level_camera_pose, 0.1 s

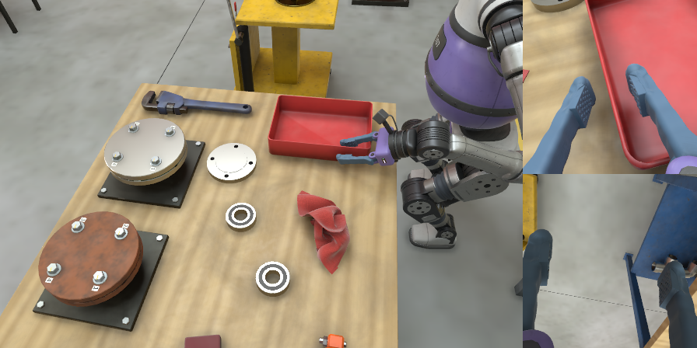R 260 608 1239, 0 100 0, -20 0 -98, 100. L 164 765 700, -85 44 30, 29 -8 95, 32. Camera 809, -5 77 64, 100 6 0
R565652560500600500480500402100 L541691425415544530529492595032

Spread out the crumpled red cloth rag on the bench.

L541689425
